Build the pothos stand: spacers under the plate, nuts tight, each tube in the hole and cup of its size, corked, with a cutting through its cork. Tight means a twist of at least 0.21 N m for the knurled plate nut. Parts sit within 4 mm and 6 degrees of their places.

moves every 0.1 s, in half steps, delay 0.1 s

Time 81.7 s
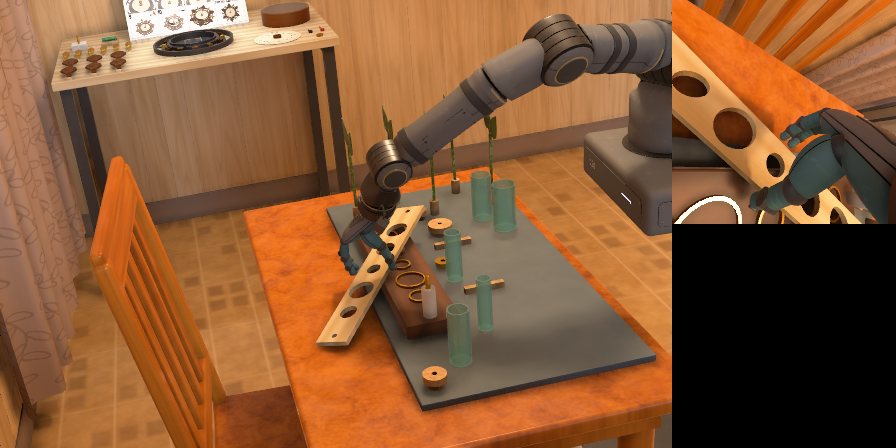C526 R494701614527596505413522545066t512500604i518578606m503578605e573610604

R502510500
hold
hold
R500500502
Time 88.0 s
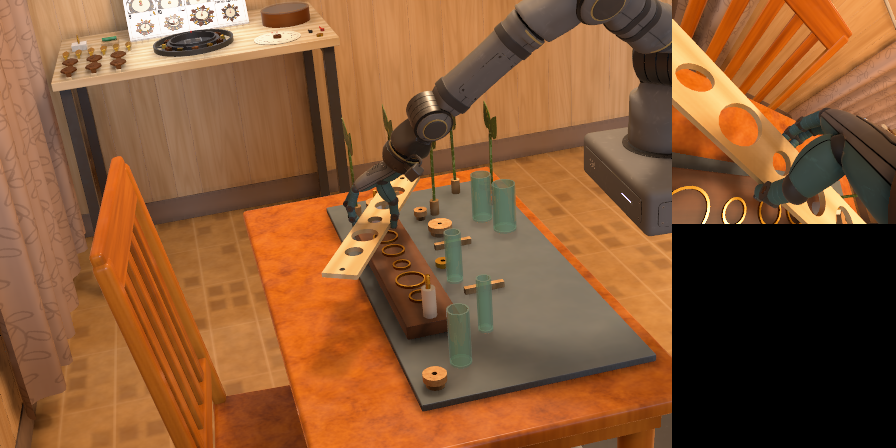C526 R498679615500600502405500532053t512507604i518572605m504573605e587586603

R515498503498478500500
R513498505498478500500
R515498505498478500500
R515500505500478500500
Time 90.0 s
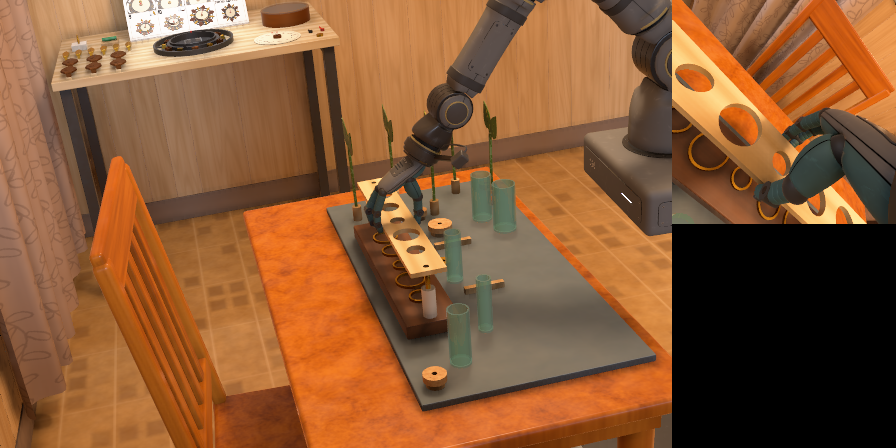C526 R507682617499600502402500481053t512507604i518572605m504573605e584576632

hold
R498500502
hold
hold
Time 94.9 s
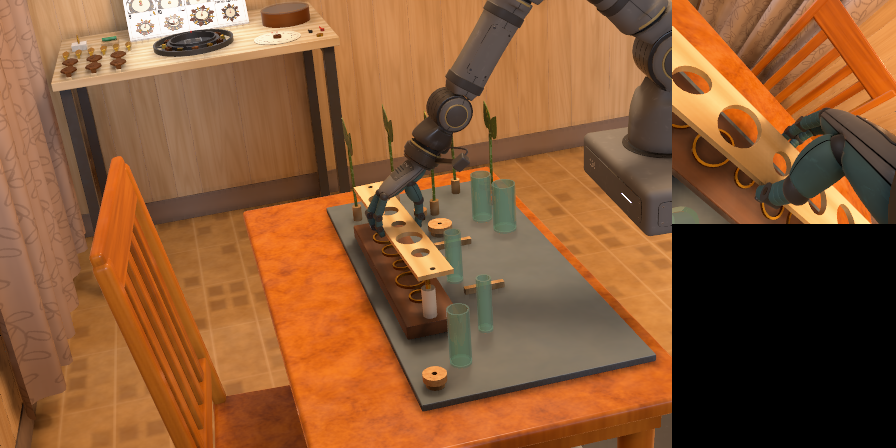C526 R508684617500600501402500479053t511507604i518572605m504573605e583577635

Rt502521497
hold
R500498502498502500500
hold
Rt503521497
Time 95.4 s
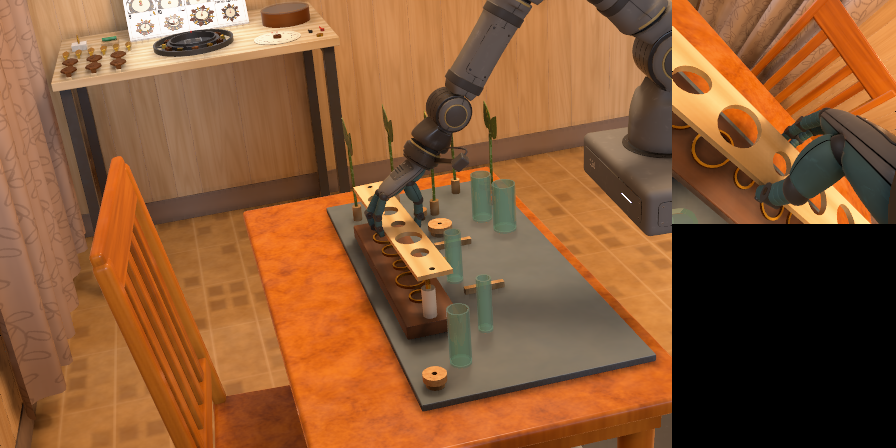C526 R507683617500600501402500479053t511507604i518572605m504573605e583577635

R500496500
hold
hold
R500498500
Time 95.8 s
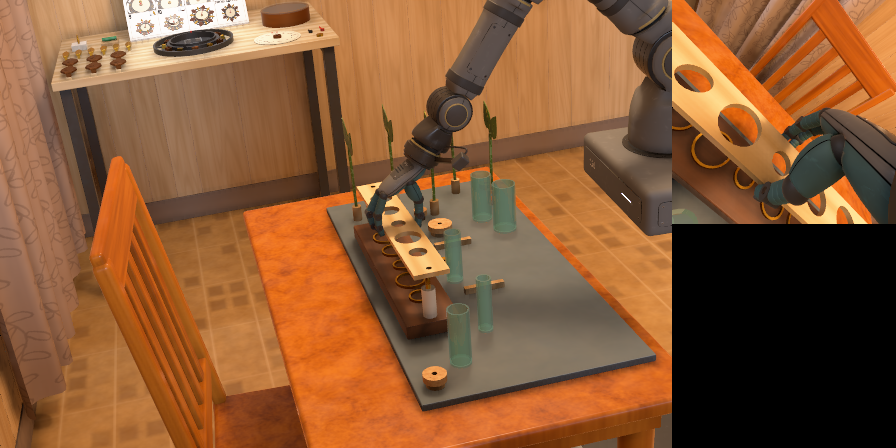C526 R508683617500600500402500480053t512507604i518572605m504573605e583577635

hold
R498498500
R498498500
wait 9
R500500500500502500500
hold
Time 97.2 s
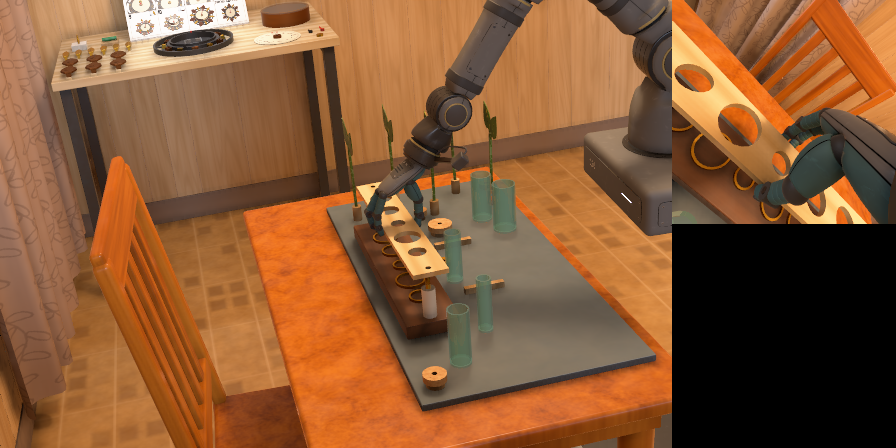C526 R507683617500600500402500480053t512507604i518572605m504573605e583577635

hold
hold
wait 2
R500498502500502500500
hold
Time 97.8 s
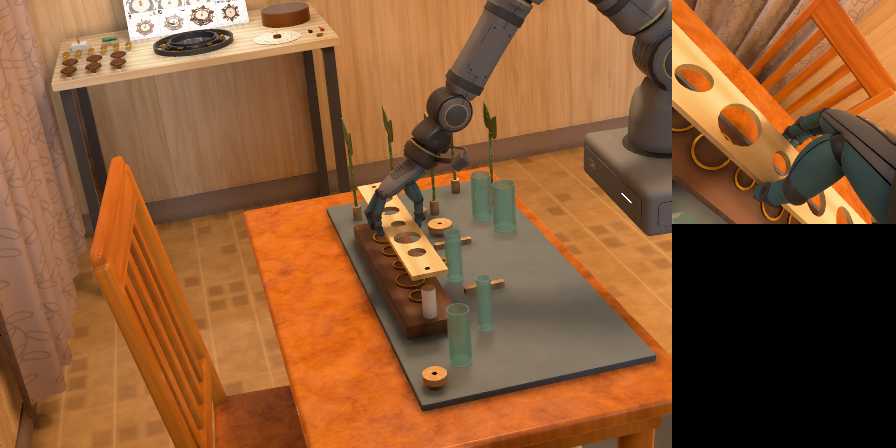C526 R507683617500600500402500481053t512507604i518572605m504573605e583577634

hold
R500498502
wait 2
Rt503522497i499487499
R500500500
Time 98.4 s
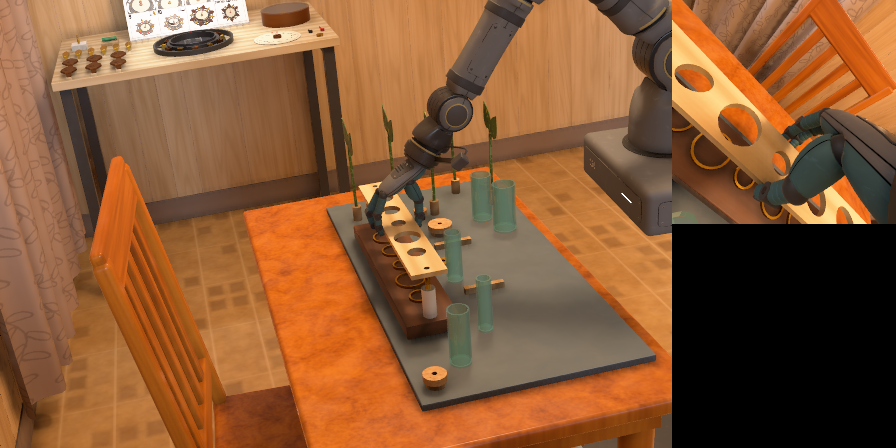C526 R508683617500600500402500482053t512507604i518572605m504573605e583577633

R498500500
hold
hold
R498500502t500522497
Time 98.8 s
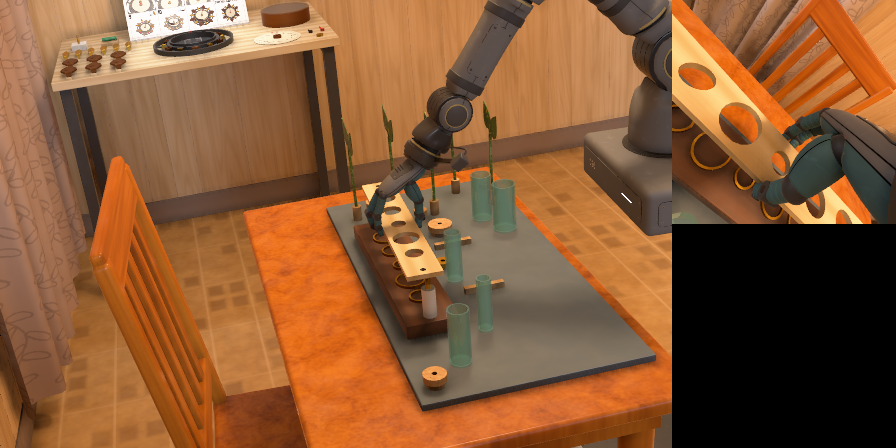C526 R507683617500600500402500482052t514507604i517572605m503572605e583577633

R498502502
hold
R500502500
R500502500
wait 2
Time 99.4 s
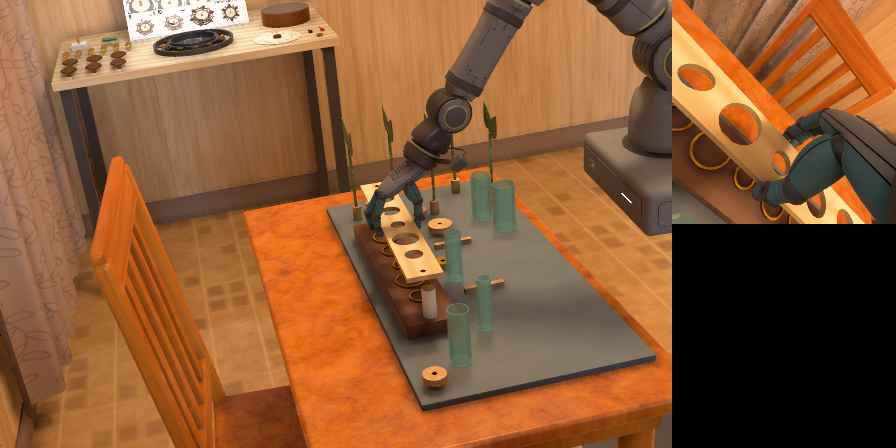C526 R507684617500600500402500482052t514507604i517572605m503572605e583578633

hold
R500500500t499522497
R500498500
hold
R500496502
R500494502
R500492502
R500494500500498502500
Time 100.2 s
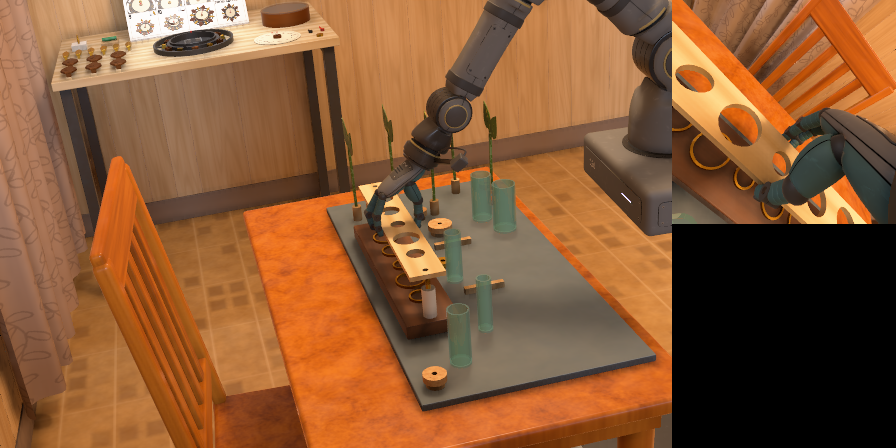C526 R507683617500600500402500482052t512507604i517572605m503572605e583577633

R498494500
R500496500
hold
R500498502502498500500
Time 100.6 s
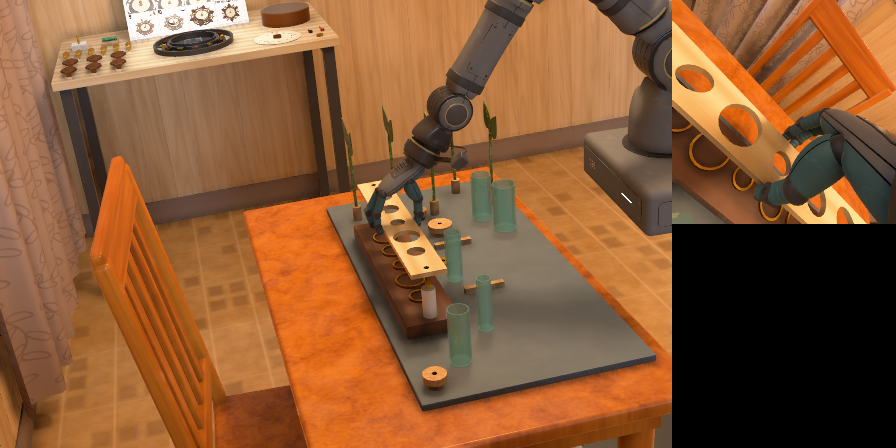C526 R507683617499600500402499481052t512507604i517572605m503572605e584577634

R500498502
R500498502502496500500
R500498500
hold
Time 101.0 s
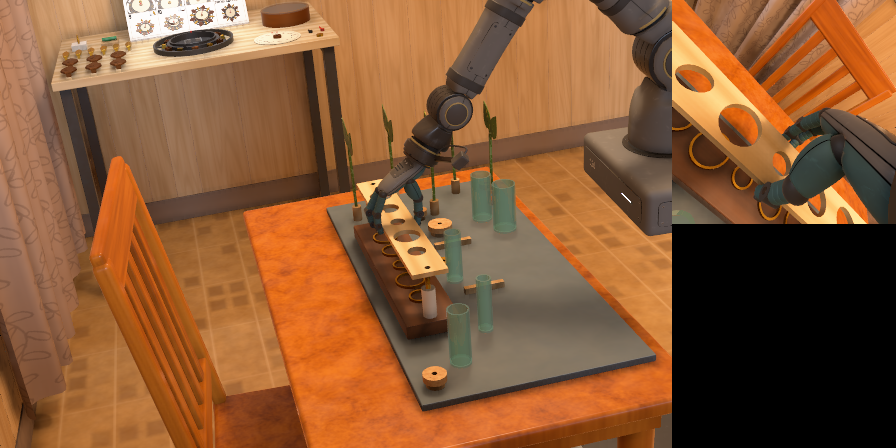C526 R507682617499600501402500480052t512507604i517572605m503572605e584577634

R498498500502498500500
R500498500
hold
hold
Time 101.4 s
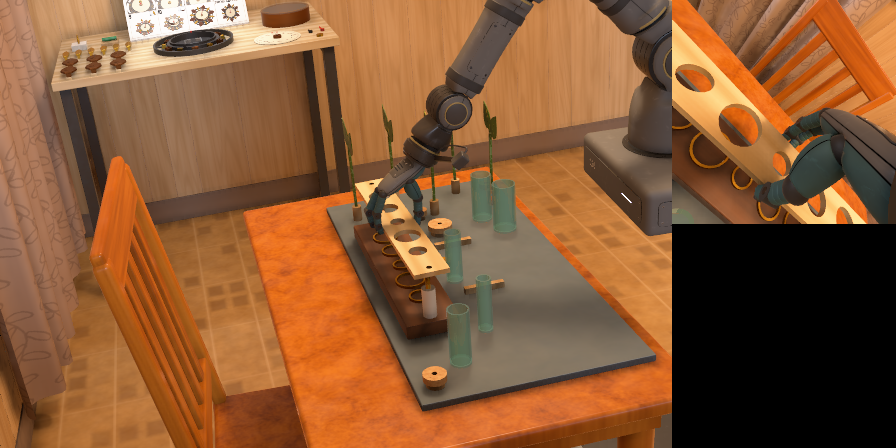C526 R507682617500600502402500478052t512507604i517572605m503572605e584577634

R500498502
hold
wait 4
R500498500500500502500
R500500500500502502500
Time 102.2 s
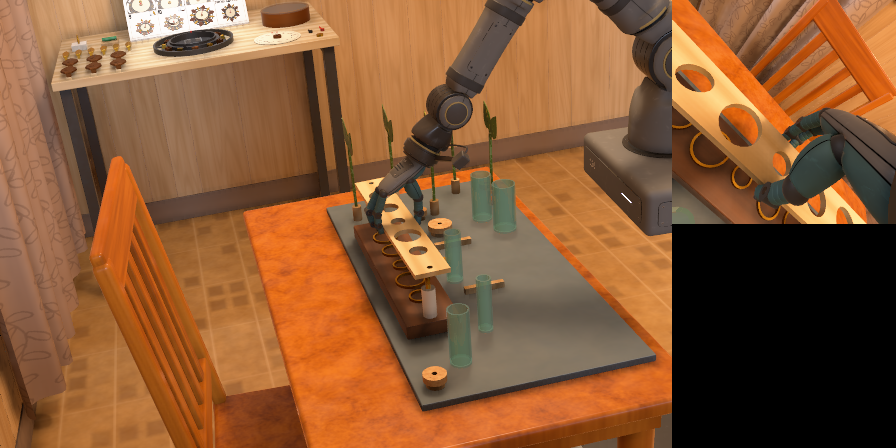C526 R507682617499600502402500478052t512507604i517572605m503572605e584577634

hold
R502498500
R500498502500502500500
hold
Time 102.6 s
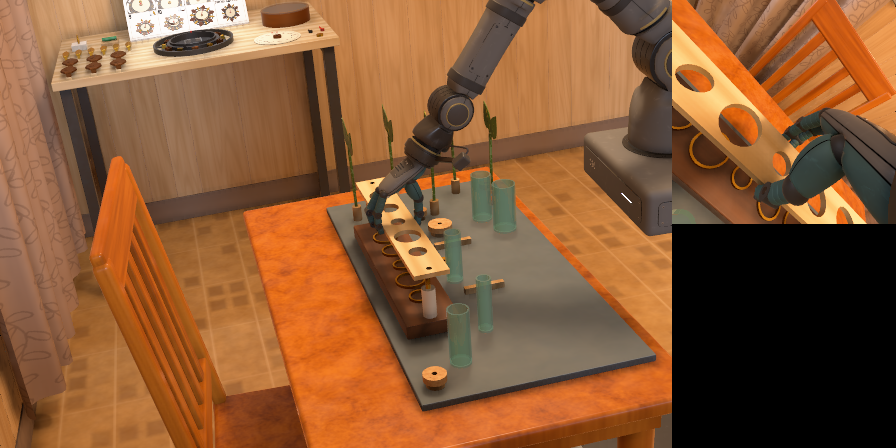C526 R507682617499600502402499479052t512507604i517572605m503572605e584577633

R500498500500502502500
R500498500500502502500t502522497i500487499m500491498
hold
R500498500
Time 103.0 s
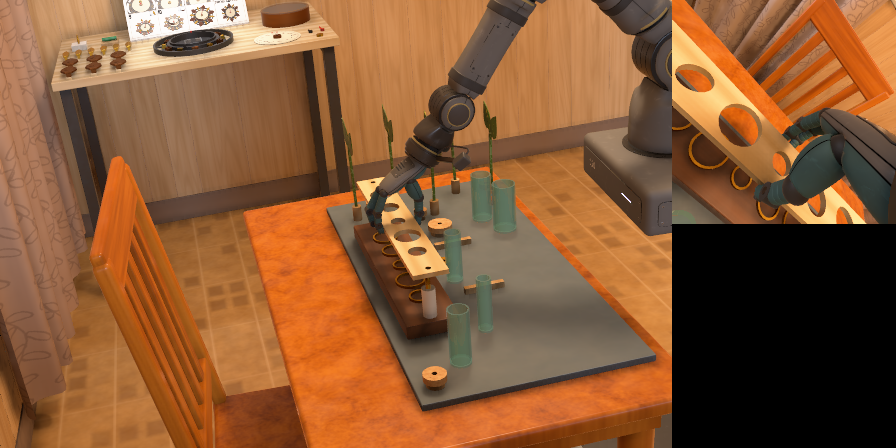C526 R507682617498600503402498480052t512507604i517572605m503572605e584576631

hold
hold
hold
hold
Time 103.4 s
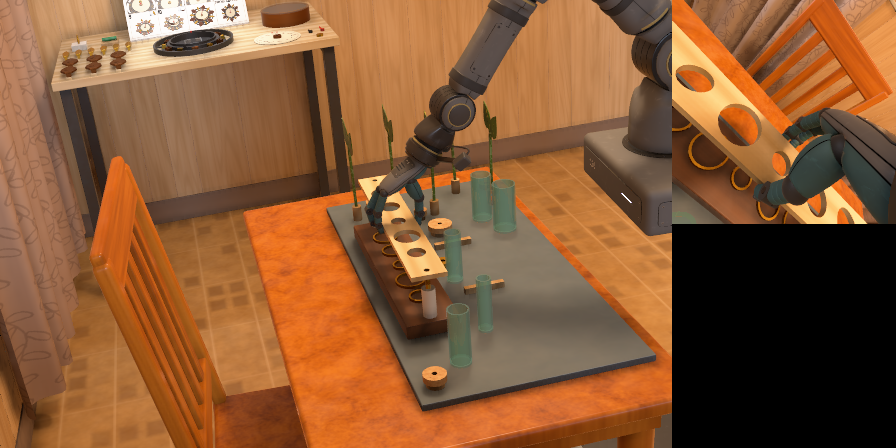C526 R508682617498600503402498481052t513507604i518572605m503572605e585576631

hold
hold
R500500502
R501500504
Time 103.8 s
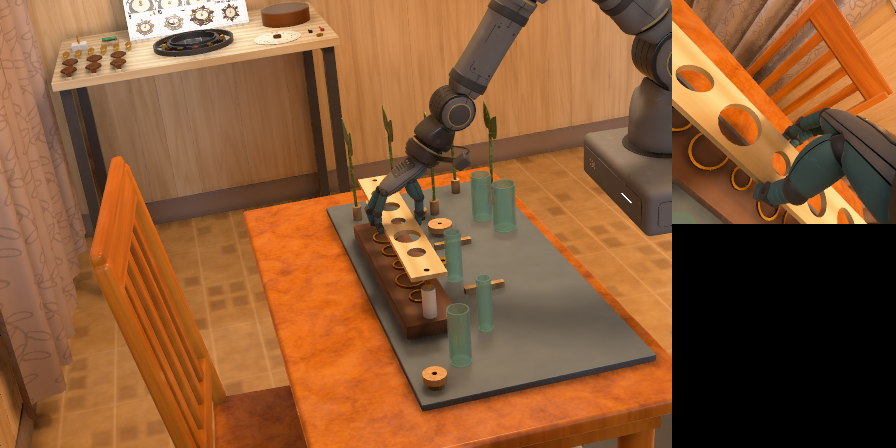C526 R507682617498600503402498481052t513507604i518572605m503572605e585576631

hold
R500500502
R500502500
hold
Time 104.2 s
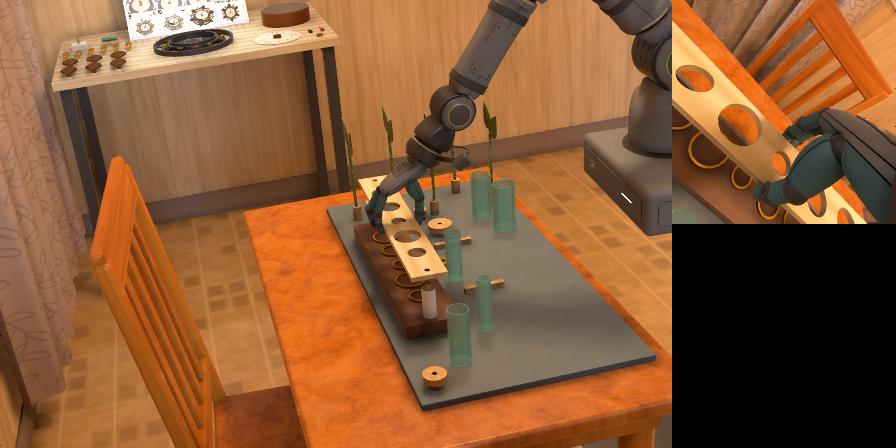C526 R508682617498600503402498481052t513507604i518572605m503572605e585576631

R500502502
R499502504
R499504504
hold
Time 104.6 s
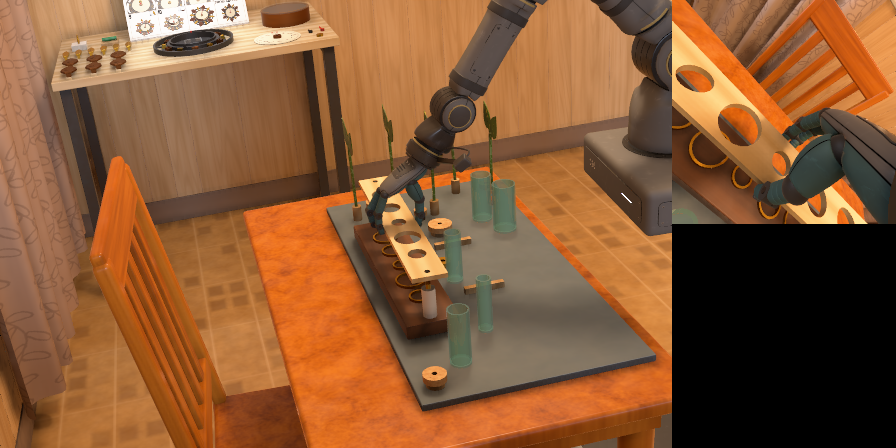C526 R508683617498600503402498481052t513507604i518572605m503572605e584577631

R500502502
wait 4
R500500500t500522497
hold
R498500498500500498500
R498500498
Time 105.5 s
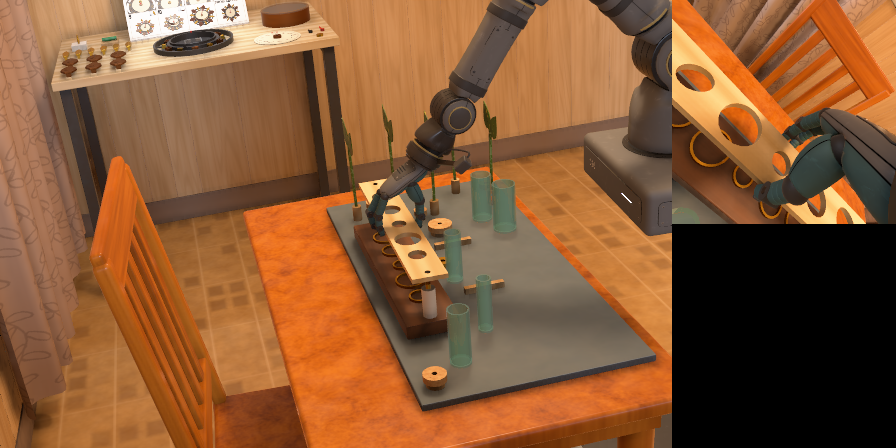C526 R508684617498600503402498481052t513507604i518572605m503572605e584577631

hold
hold
R500500500502500500500
R500500500502498498500
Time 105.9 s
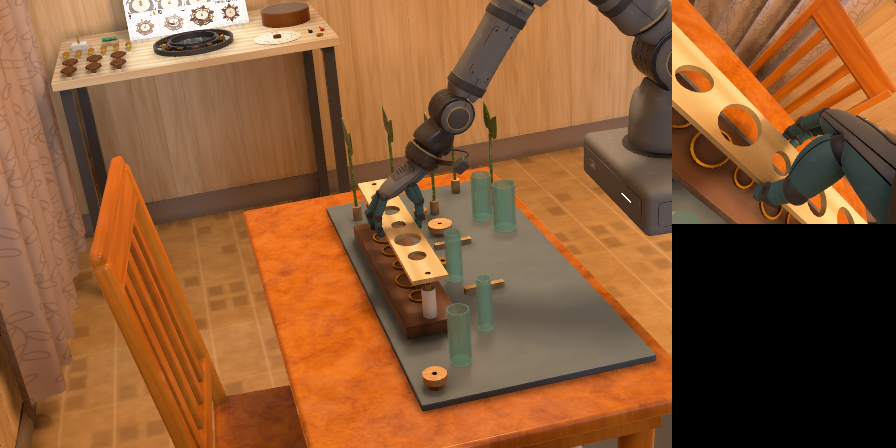C526 R507684617499600503402499481052t512507604i518572605m503572605e583577631

hold
R498500500
hold
hold
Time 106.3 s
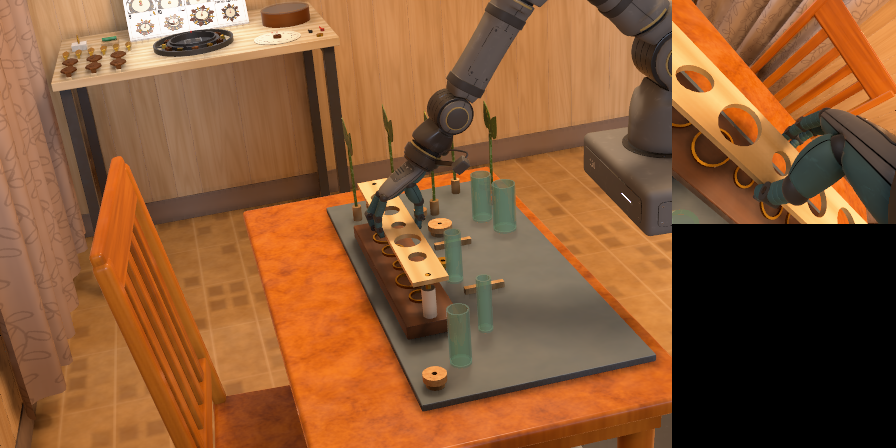C526 R507684617500600503402500480052t512507604i518572605m503572605e583577631

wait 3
R500500500
R500502500
hold
R500502502
R500502502
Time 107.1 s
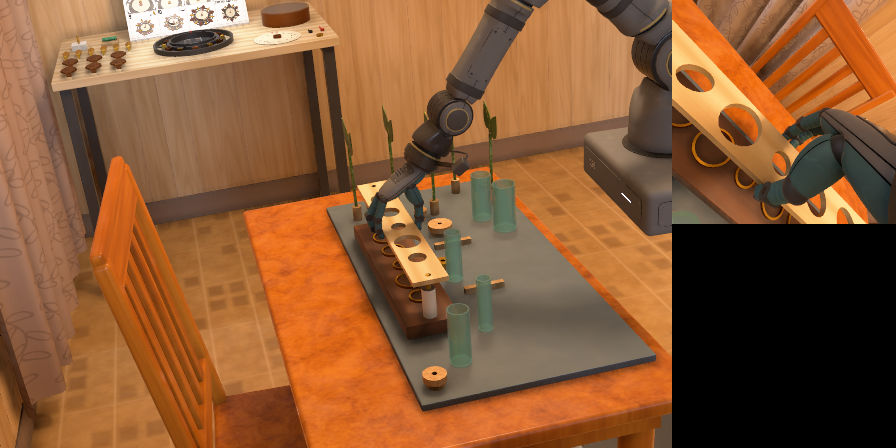C526 R507684617500600503402500480052t512507604i518572605m503572605e583578631

R500504502
hold
R500502502
R500500502498500500500
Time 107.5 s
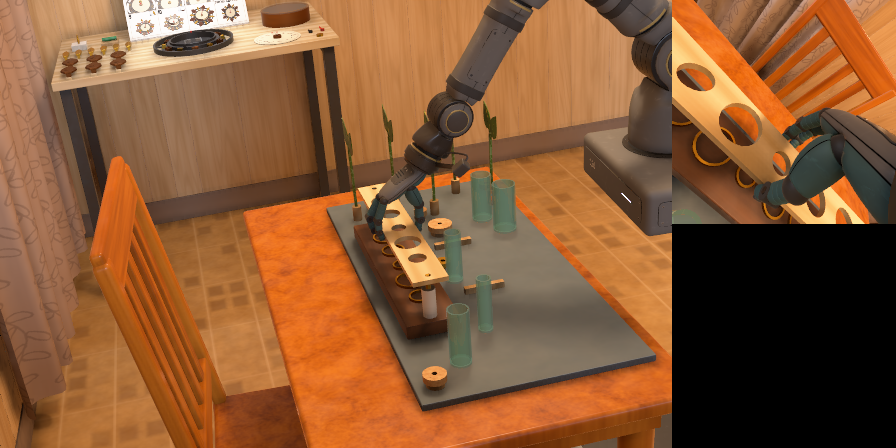C526 R507685617500600503402500480052t512507604i518572605m503572605e583578631

R500502502
hold
R500504500
hold
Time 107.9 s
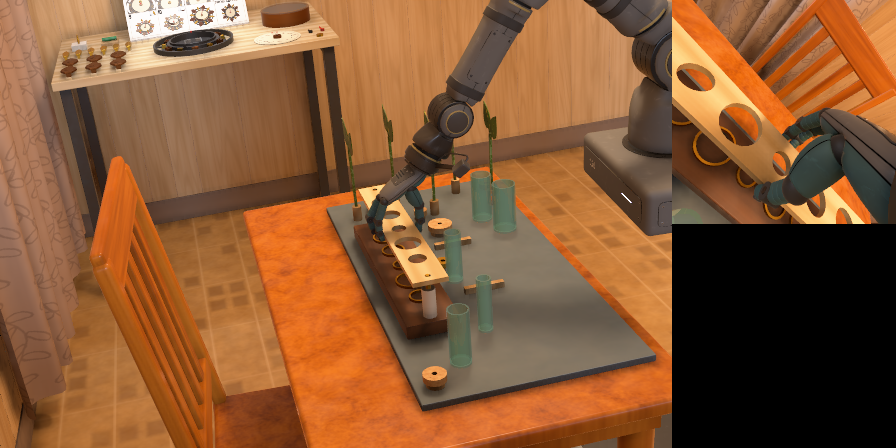C526 R507686617500600502402500480052t512507604i518572605m503572605e582578632

R500502500
R500502500
hold
R500502500
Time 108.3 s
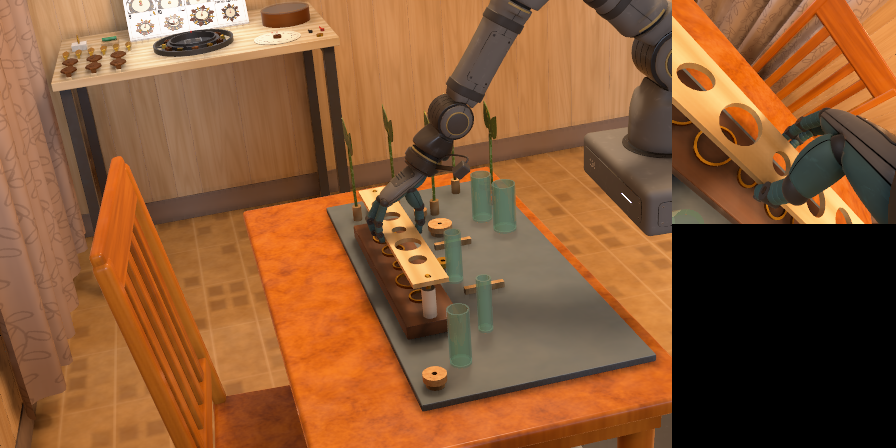C526 R508686617500600502402500480052t512507604i518572605m503572605e582579632

hold
R500500502
R500500502
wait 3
R500502502
R500504502
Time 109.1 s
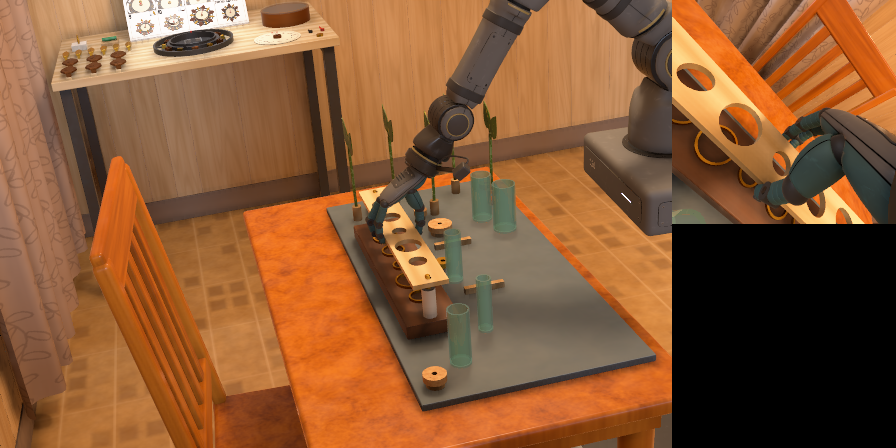C526 R508687617500600502402500480052t512507604i518572605m503572605e582579631

R500506502498500498500
R500508500
R500508500
R500508500
